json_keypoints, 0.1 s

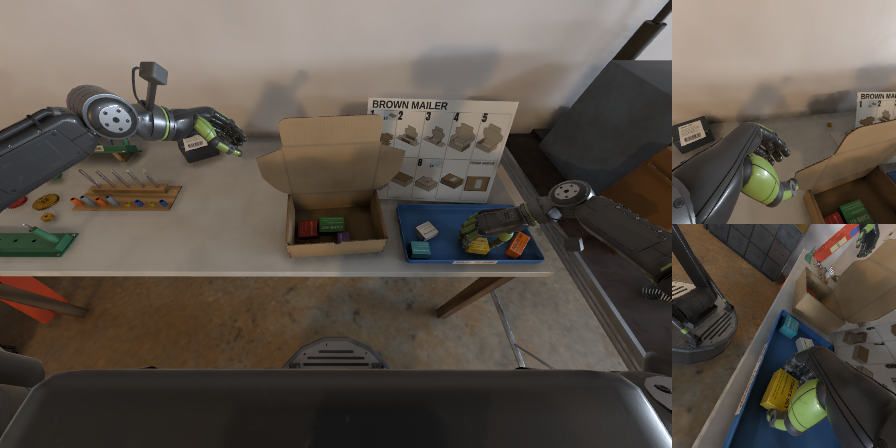R 418 -402 732, 0 0 -100, 13 99 0, 50, tips 15 15 124, 21 80 125, 4 80 125, -13 74 121, -27 76 109. L 549 227 969, 5 -64 -77, -100 -8 0, 33, tips 15 -23 124, 21 -70 126, 4 -70 125, -12 -70 122, -28 -72 109. Base. Head 0 55. Camera 94 -1 1299, 57 0 -82, 0 -100 0
{"right": {"points": [418.2, -402.0, 851.8, 413.6, -436.2, 731.7, 422.8, -366.8, 732.0], "thumb": [15.3, 14.7, 124.4], "index": [20.8, 79.7, 125.5], "middle": [3.9, 79.7, 125.3], "ring": [-12.6, 74.4, 121.2], "little": [-27.2, 76.3, 109.0]}, "left": {"points": [542.3, 304.0, 1061.1, 522.4, 224.9, 969.1, 574.7, 229.4, 969.0], "thumb": [15.0, -22.8, 124.4], "index": [21.0, -70.3, 125.5], "middle": [4.1, -70.4, 124.9], "ring": [-12.1, -70.2, 121.7], "little": [-27.6, -72.5, 109.4]}, "base": [0.0, 0.0, 0.000], "head": [0.001, 0.960]}

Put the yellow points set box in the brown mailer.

{"right": {"points": [418.1, -402.5, 886.6, 413.4, -429.3, 766.5, 422.6, -374.5, 766.8], "thumb": [15.3, 32.7, 121.4], "index": [20.3, 68.5, 124.3], "middle": [4.0, 72.9, 124.3], "ring": [-12.4, 73.4, 121.0], "little": [-27.1, 75.8, 109.0]}, "left": {"points": [542.0, 304.2, 1061.2, 522.2, 225.1, 969.3, 574.5, 229.6, 969.2], "thumb": [15.5, -22.4, 123.8], "ring": [-12.1, -69.7, 121.2], "little": [-27.7, -72.6, 109.4]}, "head": [0.000, 0.959]}
